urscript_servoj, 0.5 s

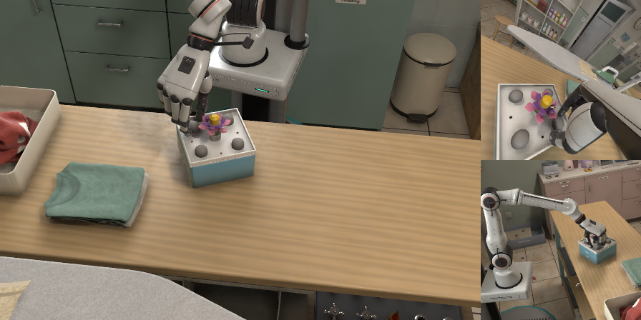R joints -7 -2 114 -28 40 18, 612 48 107, 0 0 -100, 99 -17 0, 22, tips 21 36 177, 23 97 178, 8 62 105, -14 57 94, -30 56 85. Torso joints 398. Camera 1607 500 1087, -66 -22 -72, -32 95 1
servoj([-0.1163, -0.0407, 1.9873, -0.4858, 0.6908, 0.3138])
rq_move(214)
set_thumb([0.021, 0.036, 0.177])
set_index([0.023, 0.097, 0.178])
set_middle([0.008, 0.062, 0.105])
set_ring([-0.014, 0.057, 0.094])
set_little([-0.030, 0.056, 0.085])
set_torso([0.398])

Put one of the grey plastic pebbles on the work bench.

servoj([-0.1163, -0.0413, 1.9909, -0.4930, 0.6871, 0.3214])
rq_move(255)
set_thumb([0.023, 0.056, 0.172])
set_index([0.025, 0.080, 0.173])
set_middle([0.008, 0.062, 0.100])
set_ring([-0.014, 0.057, 0.090])
set_little([-0.030, 0.056, 0.081])
